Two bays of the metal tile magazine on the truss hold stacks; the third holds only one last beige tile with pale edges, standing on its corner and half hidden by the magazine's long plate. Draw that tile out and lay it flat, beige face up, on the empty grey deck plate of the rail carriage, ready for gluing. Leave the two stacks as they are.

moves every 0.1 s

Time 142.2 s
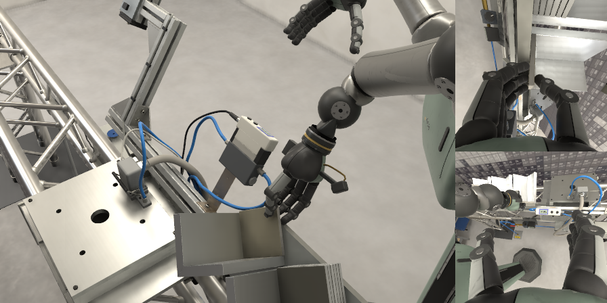C542 R547608459454562436427515567126t500425645i523574647m500574647r477574647e607601564 L522665392453582466433443452008t500514645i523489647m500488647r477489647e569563359

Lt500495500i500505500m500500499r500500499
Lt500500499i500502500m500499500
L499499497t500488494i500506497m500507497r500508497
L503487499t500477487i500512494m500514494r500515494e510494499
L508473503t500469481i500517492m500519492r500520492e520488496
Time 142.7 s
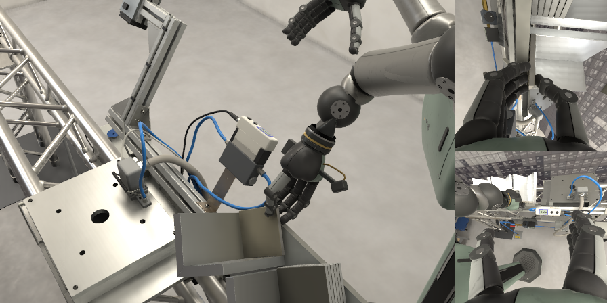C542 R546608459454562436427515567126t500425645i523574647m500574647r477574647e607601564 L521664392454582466433443452005t500512644i523491646m500490646r477490646e571562358

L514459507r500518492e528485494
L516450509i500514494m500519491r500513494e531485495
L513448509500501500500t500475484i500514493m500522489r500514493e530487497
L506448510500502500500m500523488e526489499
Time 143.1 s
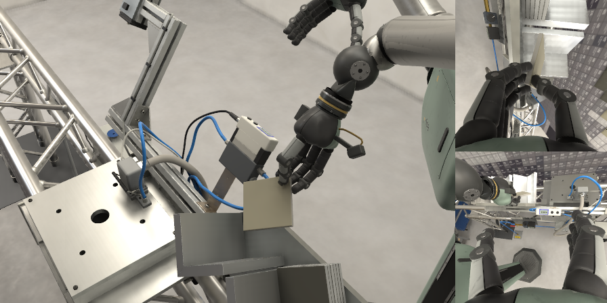C542 R547608459454562436427514567126t500425645i523574647m500574647r477574647e607601564 L526644396453582467433443453003t500508643i523493646m500487648r477494646e584556356

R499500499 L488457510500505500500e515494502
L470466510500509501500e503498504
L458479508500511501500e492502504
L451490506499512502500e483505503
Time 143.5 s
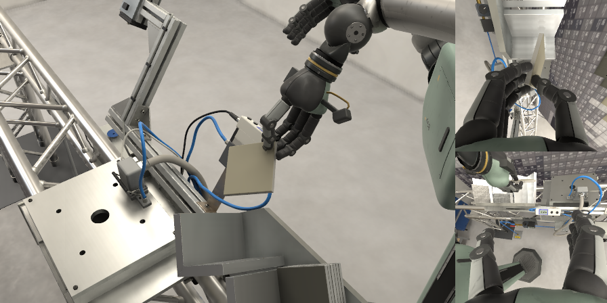C542 R546608459454562436427515567126t500425645i523574647m500574647r477574647e607601564 L515629400450582473428443461003t500508643i523493646m500487648r477494646e587554356

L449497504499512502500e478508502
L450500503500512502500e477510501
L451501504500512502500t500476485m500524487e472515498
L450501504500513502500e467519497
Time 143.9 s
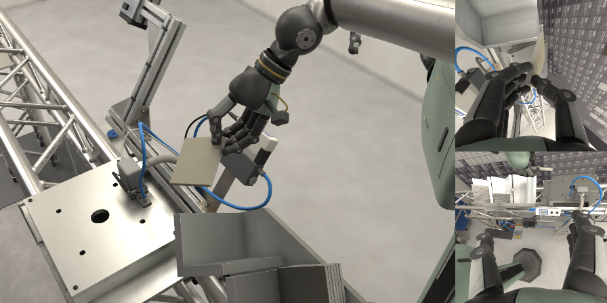C542 R546608459454562436427515567126t500425645i523574647m500574647r477574647e607601564 L492629403445581482423442475003t500508643i523493646m500487648r477494646e576559357

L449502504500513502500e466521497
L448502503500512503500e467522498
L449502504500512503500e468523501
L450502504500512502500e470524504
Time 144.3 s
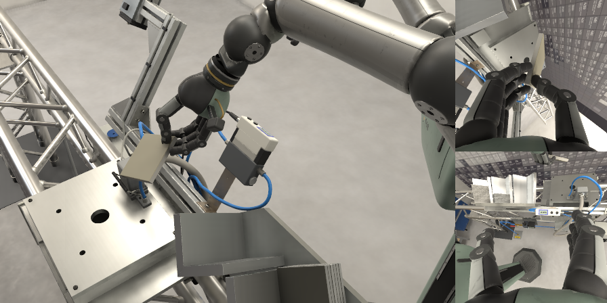C542 R546608459454562436427515567126t500425645i523574647m500574647r477574647e607601564 L469630405441580492420441490003t500508643i523493646m500487647r477494646e562568356

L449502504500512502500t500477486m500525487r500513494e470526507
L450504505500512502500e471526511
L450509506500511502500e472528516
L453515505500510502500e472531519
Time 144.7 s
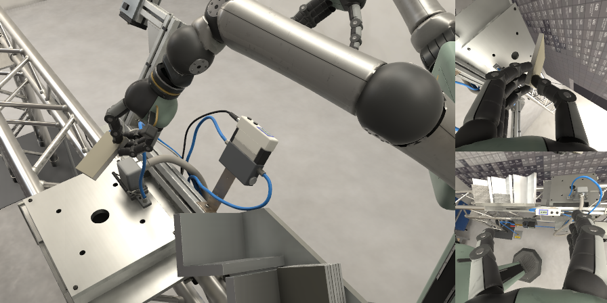C542 R546608459454562436427514567126t500425645i523574647m500574647r477574647e607601564 L446633407440580503420440504003t500508643i523493645m500488648r477494646e550579361

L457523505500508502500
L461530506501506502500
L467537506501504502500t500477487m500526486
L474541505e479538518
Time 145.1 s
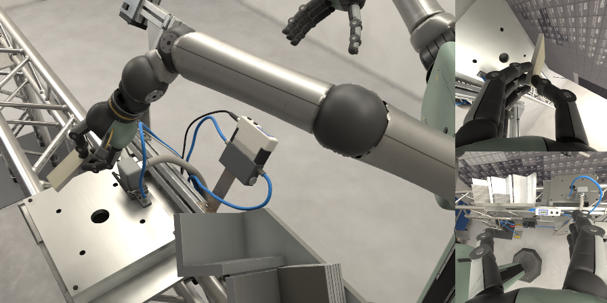C542 R546608459454562436427515567126t500425645i523574647m500574647r477574647e607601564 L428646409440580509421439511003t500508643i523493645m500488647r477494646e540593370

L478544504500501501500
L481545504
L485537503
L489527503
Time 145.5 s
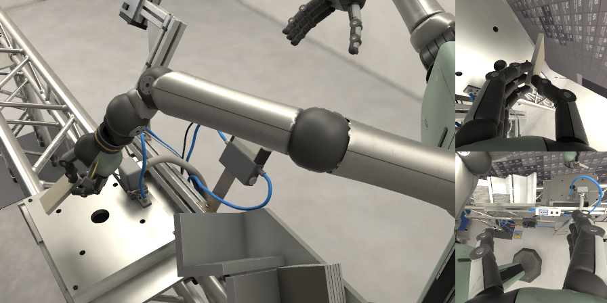C542 R546608459454562436427515567126t500425645i523574647m500574647r477574647e607601564 L418665411440580509421439512003t500508643i523493645m500488647r477494646e533608377

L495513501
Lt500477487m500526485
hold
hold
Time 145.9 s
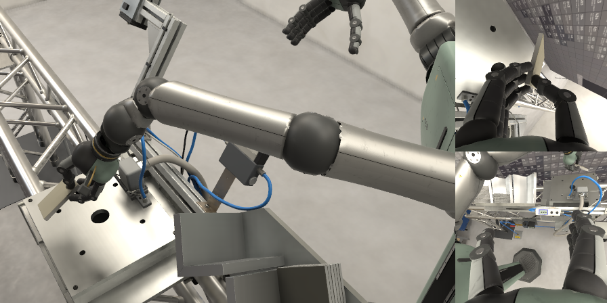C542 R546608459454562436427515567126t500425645i523574647m500574647r477574647e607601564 L416668412440579509422439512003t500508643i523493645m500488647r477494646e533611380

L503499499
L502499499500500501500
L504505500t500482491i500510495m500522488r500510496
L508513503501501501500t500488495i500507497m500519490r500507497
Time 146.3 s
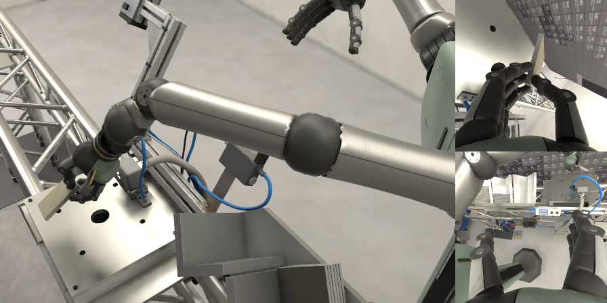C542 R546608459454562436427515567126t500425645i523574647m500574647r477574647e607601564 L417669412439579509422439512003t500508643i523493645m500488647r477494646e532611379

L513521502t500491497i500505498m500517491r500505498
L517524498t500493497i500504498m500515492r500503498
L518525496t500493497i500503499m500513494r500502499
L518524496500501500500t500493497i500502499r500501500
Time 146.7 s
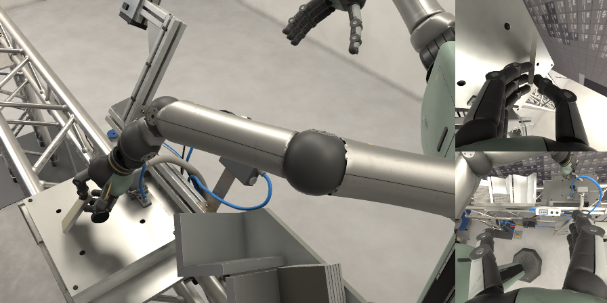C542 R546608459454562436427515567126t500425645i523574647m500574647r477574647e607601564 L423679412439578510423438513004t500511645i523493645m500489646r477494646e532611368

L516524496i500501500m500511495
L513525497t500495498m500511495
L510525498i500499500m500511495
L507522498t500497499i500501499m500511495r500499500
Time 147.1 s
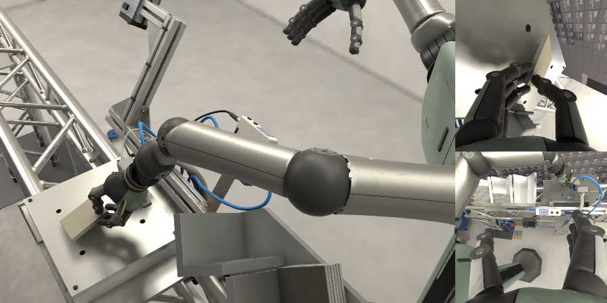C542 R546608459454562436427515567126t500425645i523574647m500574647r477574647e607601564 L428690412439578511423438513005t500509643i523494645m500486648r477493646e532615362

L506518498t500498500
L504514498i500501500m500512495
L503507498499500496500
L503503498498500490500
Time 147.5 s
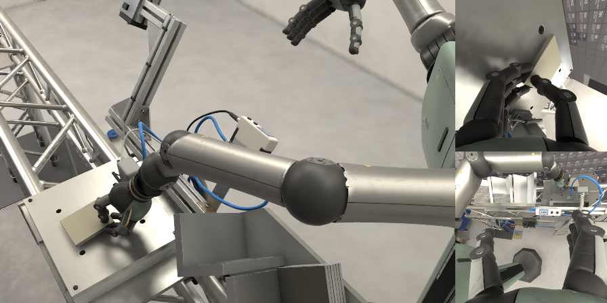C542 R546608459454562436427515567126t500425645i523574647m500574647r477574647e607601564 L429696411440579510422439513007t500508643i523493645m500483649r477492646e531617361

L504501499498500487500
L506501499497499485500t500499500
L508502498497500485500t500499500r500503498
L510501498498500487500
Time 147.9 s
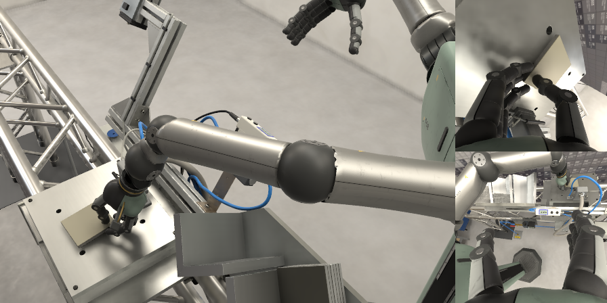C542 R546608459454562436427515567126t500425645i523574647m500574647r477574647e607601564 L431697411455589507412455515014t500512644i523494645m500480650r477493646e530619373

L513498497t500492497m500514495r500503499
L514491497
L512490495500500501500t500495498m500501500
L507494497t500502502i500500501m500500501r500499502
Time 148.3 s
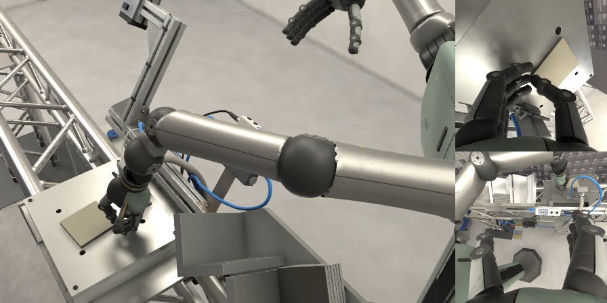C542 R546608459454562436427515567126t500425645i523574647m500574647r477574647e607601564 L435695410460592506410460515000t500507643i523494645m500493646r477496645e531616372

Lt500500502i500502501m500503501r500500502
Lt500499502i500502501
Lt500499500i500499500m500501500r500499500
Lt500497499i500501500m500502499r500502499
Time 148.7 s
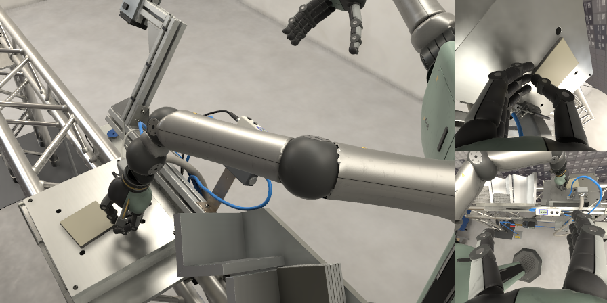C542 R546608459454562436427515567126t500425645i523574647m500574647r477574647e607601564 L435695410460592507410460515000t500509645i523495646m500493647r477495647e531616372

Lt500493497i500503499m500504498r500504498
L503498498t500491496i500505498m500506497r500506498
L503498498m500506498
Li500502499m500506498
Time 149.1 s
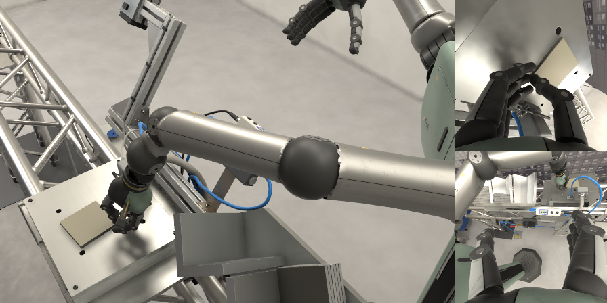C542 R546608459454562436427515567126t500425645i523574647m500574647r477574647e607601564 L436694410460592507410460515000t500506644i523499645m500493647r477500645e531616371

Lt500494497r500501500
hold
L502497499t500495498i500499501m500506498r500499501
L503484498500500501500t500512505i500483506m500490503r500483506
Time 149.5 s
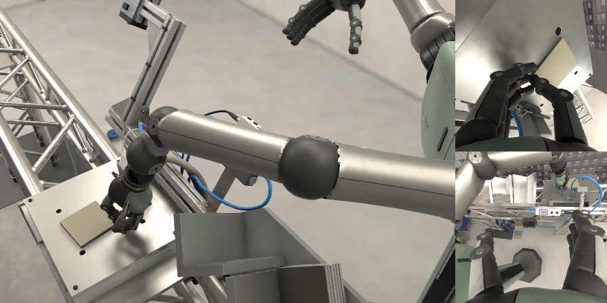C542 R546608459454562436427515567126t500425645i523574647m500574647r477574647e607601564 L436694410460592507410460515000t500505644i523499645m500492647r477500645e531615371

L504470498501500502500t500546508i500461508m500459505r500455508
L508462497501500504500t500560504i500440503m500448503r500442504
L513461497501500506500t500559497i500451500m500446497r500442497e509475480
L514461496501500508500i500462495m500465494e511475476
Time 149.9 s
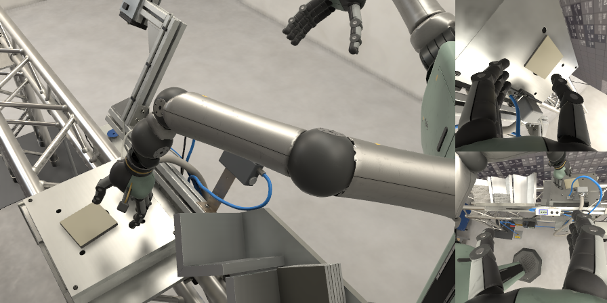C542 R546608459454562436427515567126t500425645i523574647m500574647r477574647e607601564 L438680410455589508412454515092t500554651i523447652m500445652r477446652e534606364

L514462496502500508500t500522493i500479494r500480494e512478476
L512468496502500507500t500510496m500493497
L510475497501500505500i500495498
L506486499500500503500t500502499
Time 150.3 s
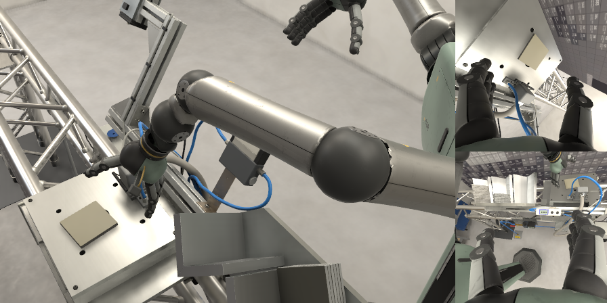C542 R546608458454562436427514567126t500425645i523574647m500574647r477574647e607601564 L443666408446583509418445514126t500575645i523427647m500427647r477427647e540598354

L502495500i500499500r500499500
hold
L501499499
hold
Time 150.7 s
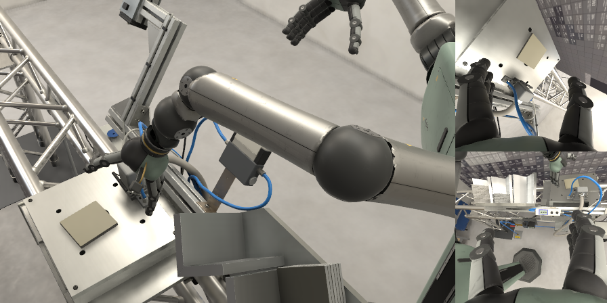C542 R546608459454562436427515567126t500425645i523574647m500574647r477574647e607601564 L443665409445583509418444514126t500576645i523426647m500426647r477426647e540597354

hold
hold
hold
hold
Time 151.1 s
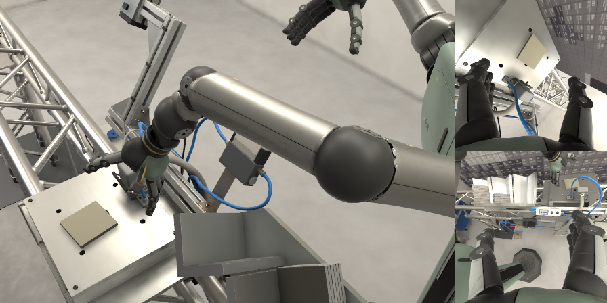C542 R546608459454562436427515567126t500425645i523574647m500574647r477574647e607601564 L443664408445583509418444514126t500576645i523426647m500426647r477426647e540597354

hold
hold
hold
hold
